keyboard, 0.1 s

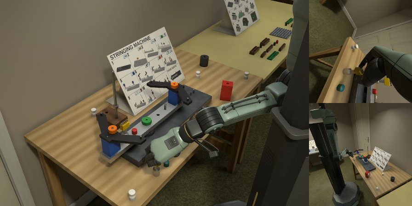R 14 815 763, -29 84 45, -84 0 -55, 15, tips 19 32 149, 20 81 150, 7 52 89, -14 48 79. Base. Camera 895, 0 59 81, 100 -1 0

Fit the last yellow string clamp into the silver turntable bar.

> x6 thumb 0 1 0 index 0 -1 0
